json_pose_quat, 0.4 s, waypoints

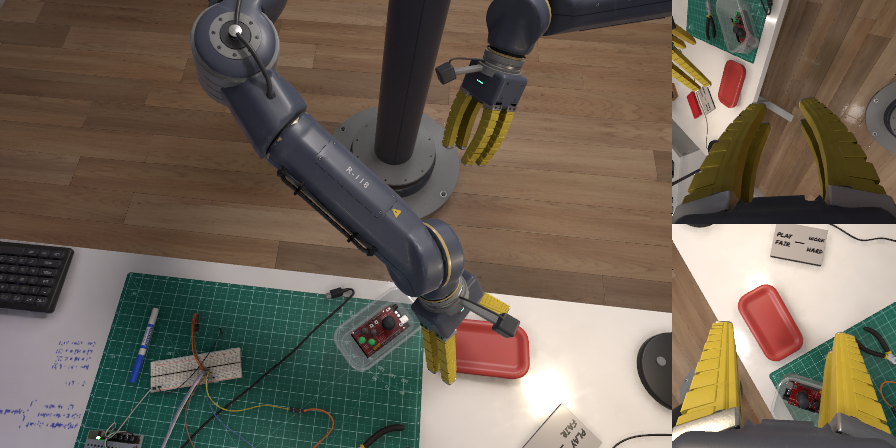R 802 -198 126, 41 34 -85, 55 -84 -6, 110. L 497 -104 176, 45 -36 -82, -89 -14 -43, 41. Camera 860 -420 882, -38 8 -92, 26 97 -2
{"right": {"position": [0.802, -0.198, 0.126], "rotation": [0.108, -0.924, -0.265, -0.255], "gripper": 0.110}, "left": {"position": [0.497, -0.104, 0.176], "rotation": [0.024, -0.691, 0.656, -0.302], "gripper": 0.041}}

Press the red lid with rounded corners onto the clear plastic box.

{"right": {"position": [0.815, -0.161, 0.107], "rotation": [0.184, -0.812, -0.463, -0.303]}, "left": {"gripper": 0.040}}
